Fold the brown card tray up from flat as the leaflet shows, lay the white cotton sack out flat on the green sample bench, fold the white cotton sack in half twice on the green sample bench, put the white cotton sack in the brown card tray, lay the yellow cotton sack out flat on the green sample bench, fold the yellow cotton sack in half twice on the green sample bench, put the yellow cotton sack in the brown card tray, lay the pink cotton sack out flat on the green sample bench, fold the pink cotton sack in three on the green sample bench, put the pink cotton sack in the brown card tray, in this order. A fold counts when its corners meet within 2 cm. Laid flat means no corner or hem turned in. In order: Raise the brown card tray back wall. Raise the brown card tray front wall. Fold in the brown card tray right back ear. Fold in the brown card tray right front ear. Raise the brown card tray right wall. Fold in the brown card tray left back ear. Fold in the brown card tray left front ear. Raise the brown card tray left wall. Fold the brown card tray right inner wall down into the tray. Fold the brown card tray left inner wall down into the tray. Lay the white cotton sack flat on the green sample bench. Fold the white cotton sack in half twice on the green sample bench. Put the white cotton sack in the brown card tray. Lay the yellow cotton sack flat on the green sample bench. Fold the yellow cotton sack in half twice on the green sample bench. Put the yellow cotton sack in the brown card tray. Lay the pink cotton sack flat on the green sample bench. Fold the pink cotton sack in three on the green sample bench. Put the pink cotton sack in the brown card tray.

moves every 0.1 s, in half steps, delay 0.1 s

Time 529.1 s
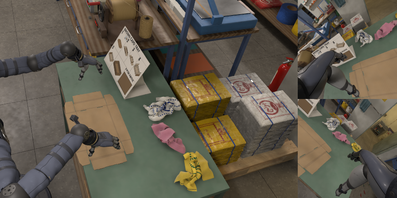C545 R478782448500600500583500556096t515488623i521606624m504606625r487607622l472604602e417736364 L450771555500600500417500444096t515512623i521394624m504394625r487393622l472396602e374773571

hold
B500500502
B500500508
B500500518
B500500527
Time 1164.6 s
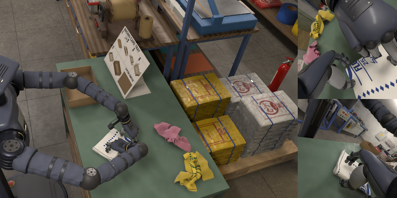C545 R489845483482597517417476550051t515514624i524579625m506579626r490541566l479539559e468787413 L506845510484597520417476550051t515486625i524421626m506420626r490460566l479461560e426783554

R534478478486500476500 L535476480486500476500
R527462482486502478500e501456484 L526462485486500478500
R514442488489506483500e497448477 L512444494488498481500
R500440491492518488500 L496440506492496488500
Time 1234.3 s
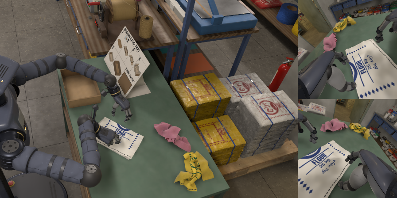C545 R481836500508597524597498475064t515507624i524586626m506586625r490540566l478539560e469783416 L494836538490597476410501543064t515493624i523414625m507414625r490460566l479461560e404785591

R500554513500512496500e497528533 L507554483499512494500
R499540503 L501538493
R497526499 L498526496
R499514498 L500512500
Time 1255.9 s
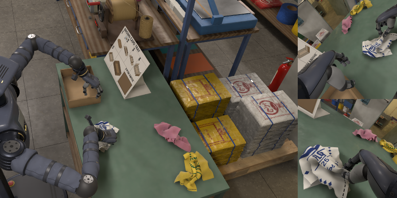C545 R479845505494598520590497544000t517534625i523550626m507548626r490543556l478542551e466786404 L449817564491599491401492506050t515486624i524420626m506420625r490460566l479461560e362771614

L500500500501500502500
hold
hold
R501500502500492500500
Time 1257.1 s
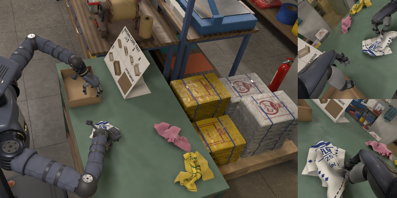C545 R481845507490598514563496578000t517534625i523550626m507548626r490543556l478542551e466782402 L449816565491599491401491507050t515486624i524420626m506420625r490460566l479461560e362771614

R509500504496462497500e505474511
R510500506498462496500e505484515
R510500511500462496500
R510500511500462496500
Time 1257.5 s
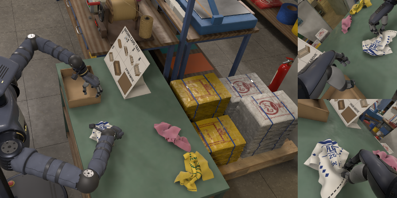C545 R483845508489599509539496592000t518534625i523550626m507548626r490543556l478542551e467777405 L449817565491599491401491507050t515486624i524420626m506420625r490460566l479461560e362771614

R510500511500462496500
R511500512500462496500
R509502513500462496500
R511502512500462496500
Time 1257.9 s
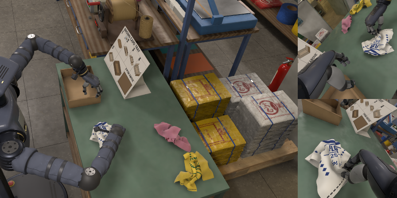C545 R486845511490599506511495599000t518534625i523550626m507548626r490543556l478542551e468780409 L449816565491599491401491507050t515486624i524420626m506420625r490460566l479461560e362771614

R511502512500462496500
R511500512500462496500
R511500512500462496500
R511502512500462496500
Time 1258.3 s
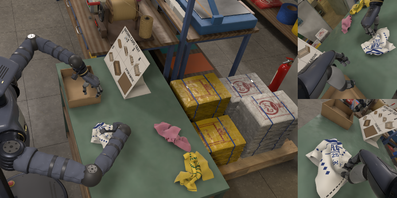C545 R488845513491600503483496598000t518534625i523550626m507548626r490543556l478542551e469786416 L449816565491599491401491507050t515486624i524420626m506420625r490460566l479461560e362771614

R511500512500464496500e503502546
R508500512501470497500
R506500508501478497500
hold
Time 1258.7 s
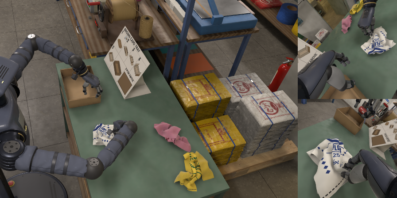C545 R490845516493600502459496591000t518534625i523550626m507548626r490543556l478542551e469787425 L449817565491599491401491507050t515486624i524420626m506420625r490460566l479461560e362771614

hold
hold
hold
R504498491497500499500 L506500490500502500500
R510494479494500496500 L514500479
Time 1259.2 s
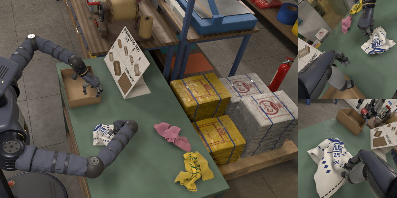C545 R491845516494600501457496590000t518534625i523550626m507548626r490543556l478542551e469788427 L449816565491599491401491507050t515486624i524420626m506420625r490460566l479461560e362771614

R517492467491500496500 L521500467500504500500e536490491
R521490458491500496500e503482483 L527500460500506500500
R523490452491500496500 L529498456500506500500e549494486
R523492452491498496500 L527498457500506500500
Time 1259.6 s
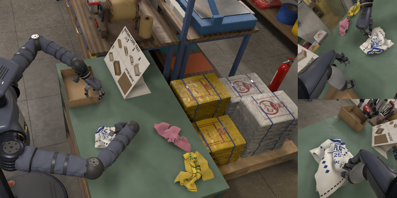C545 R493844511496600497457501590000t518534625i523550626m507548626r490543556l478542551e469785424 L452817559490599492401491509050t515486624i524420626m506420625r490460566l479461560e369769612

R520498452 L522502460
R520498452 L521498462499502498500
R519502450 L520500460
R519502450 L520500460502502499500
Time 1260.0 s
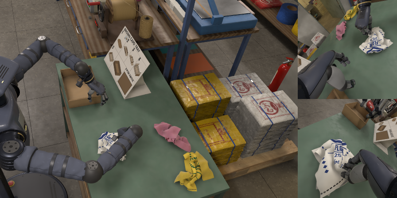C545 R499843499499600492456507590000t518534625i523550626m507547625r490543556l478542551e469784418 L459816549490599492401491513050t515486624i524420626m506420625r490460566l479461560e378769609

R519500450e496494471 L520500460
R519502450 L521498462500502500500
R518502452 L519498466
R518504455501500502500 L516500469499502498500
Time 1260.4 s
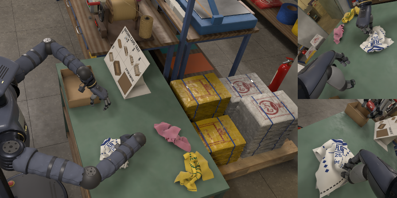C545 R503843488499600492456507590000t518534625i523550626m507547625r490543556l478542551e468783411 L463816541490599493401491514050t515486624i524420626m506420625r490460566l479461560e387769605

R516510461504500503500 L511500481
R512516467508500503500 L504500491
R510516475508500503500
R505512484506500504500
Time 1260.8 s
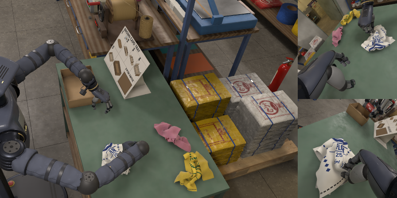C545 R506845479497600495456503590000t518534625i523550626m507547626r490543556l478542551e467785407 L466816536490599492401492515050t515486624i524420626m506420625r490460566l479461560e391769603

R503508492
L500500500
hold
hold
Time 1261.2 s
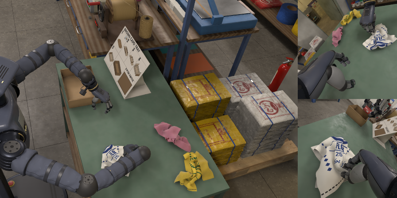C545 R507847477495600498456499590000t518534625i523550626m507547625r490543556l478542551e466787405 L466816536491599492401492515050t515486624i524420626m506420625r490460566l479461560e391769603

hold
R495480503500506500500
R491456505500510500500e495474478
R487430505500516500500e496458471
R479412508500522500500
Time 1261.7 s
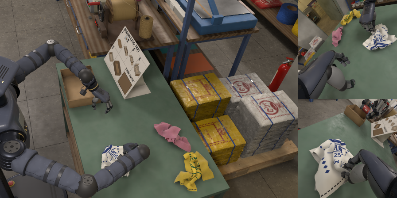C545 R506844477495600498459500591000t518534625i523550626m507547625r490543556l478542551e466785403 L466816536490599492401492515050t515486624i524420626m506420625r490460566l479461560e391769603

R478404509500524500500
R478404509500524500500 L498496501
R477410512502526499500 L495490503497504495500
R474418515503530501500 L491480505495510487500
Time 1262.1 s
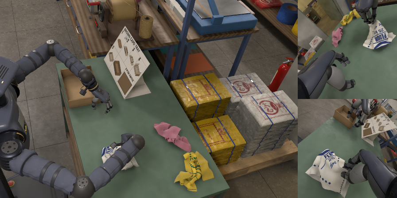C545 R502825479495600499474500597000t518534625i523550626m507547626r490543556l478542551e464775396 L466816536491599492401492515050t515486624i524420626m506420625r490460566l479461560e391769603

R469424518503532501500e486460473 L487470509494514480500e456500524
R467430519504534500500e485460474 L483462511493516477500e450496525
R465432520506536499500e486466478 L481458512491518473500
R467434519504536500500e486466482 L481460512491518473500
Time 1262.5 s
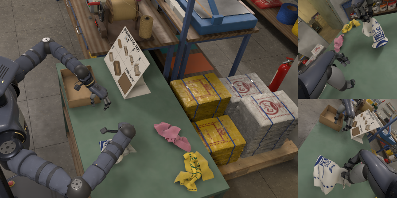C545 R495806483496600502500498600000t518534625i523550626m507548626r490543556l478542551e461767390 L464810538503599488403506524050t515486624i524420626m506420625r490460566l479461560e382769607

R468432521505536502500e487460488 L483462511492516475500
R468434521505536502500 L483462511490516476500
R467432519504536500500 L484460513489518474500
R467434519504536498500 L483464511492518475500
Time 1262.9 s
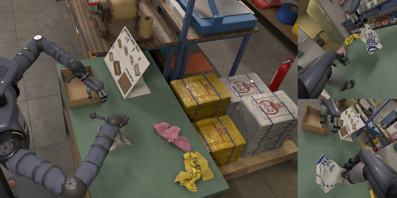C545 R488791488497600507527494596000t518534625i523550626m507548626r490543556l478542551e458759387 L460801540520596480410526536050t515486624i524420626m506420625r490460566l479461560e370771612

R472446516504530500500 L487470509493514481500
R481462512503520501500 L492478506495510487500
R492482506500510500500 L497490504496506493500
R498494501500504500500
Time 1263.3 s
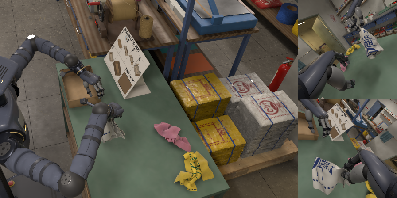C545 R483780491500599510547491588000t517534625i523550626m507548626r490543556l478542551e457752388 L458794542532591473420541543050t515486624i524420626m506420625r490460566l479461560e361773614

L502500499500500500500
hold
R500500500
L498500501
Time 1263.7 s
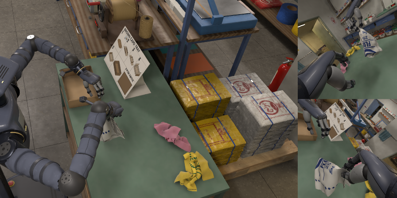C545 R482779491500599510549491587000t517534625i523550626m507548626r490543556l478542551e457752388 L458794541533590472421542544050t515486624i524420626m506420625r490460566l479461560e361773614

hold
hold
hold
hold
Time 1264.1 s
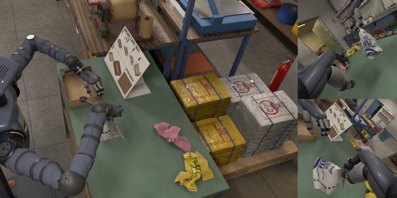C545 R483779491500599510549491587000t517534625i523550626m507548626r490543556l478542551e457752388 L458794542533590472421542544050t515486624i524420626m506420625r490460566l479461560e361773614

hold
hold
hold
R493504504500492500500 L498504510501498502500
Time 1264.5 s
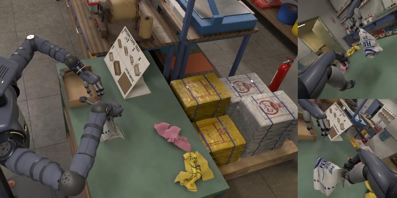C545 R483779491500599510549491587000t517534625i523550626m507548626r490543556l478542551e457752388 L458794542533590472421542544050t515486624i524420626m506420625r490460566l479461560e361773614

R484510508498482501500 L496508522503496505500
R474518515496470500500 L494514537504492512500
R470522520496464500500 L493518544505490513500
R468524521496460502500e513510520 L493520548506490512500
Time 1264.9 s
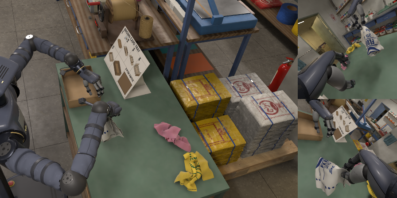C545 R479781493499600508537493593000t517534625i523550626m507548626r490543556l478542551e458753390 L457796546529592474417538542050t515486624i524420626m506420625r490460566l479461560e359773615

R465524520495460503500 L493520548507490514500
R465526520494460501500 L493518548507490514500
R467526519496460500500 L491518549505490515500
R470526520496460502500 L492518547505490513500
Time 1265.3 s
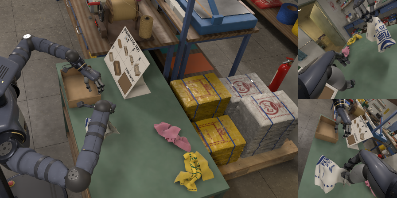C545 R472787498496600503508497600000t518534625i523550626m507548626r490543556l478542551e461756395 L455800557522596481411527537050t515486624i524420626m506420625r490460566l479461560e355773615

R474528520496462502500 L494516541506492512500
R489538519496468502500 L497512529505494509500
R506550520498474501500e515522533 L498506514
R519558520500478500500
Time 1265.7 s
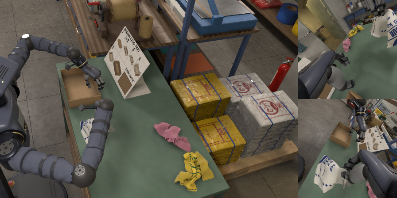C545 R467793502495600499480500598000t518534625i523550626m507547626r490543556l478542551e465760402 L454804566514598485407518532050t515486624i524420626m506420625r490460566l479461560e354773615

R525556519500482500500 L501502502
R532552519500486500500 L509506504500504500500
R540544522500492500500 L520510508500508500500
R549538522500496500500e504514521 L531514511500512500500e528500497
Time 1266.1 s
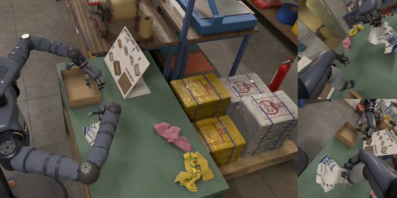C545 R472806506495600498466500594000t518534625i523550626m507547625r490543556l478542551e468767409 L455805567514598485407518533050t515486624i524420626m506420625r490460566l479461560e354773615

R554532522e507516537 L536518513500514500500
R556530521e507518539 L537518515502514499500
R554532522 L536520513502514499500
R556532521501500497500 L536520513500516500500
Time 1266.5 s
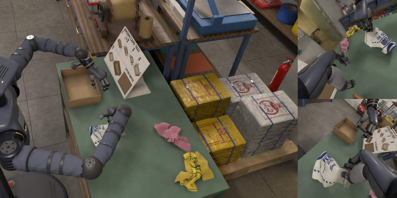C545 R484813511494600498464500593000t518534625i523550626m507547625r490543556l478542551e469771417 L462808570512598484411518542050t515486624i524420626m506420625r490460566l479461560e360774614

R556532521 L537520515500516500500
R552530518 L534518514500514500500
R547530512 L531516511500512500500
R538526494 L520508508
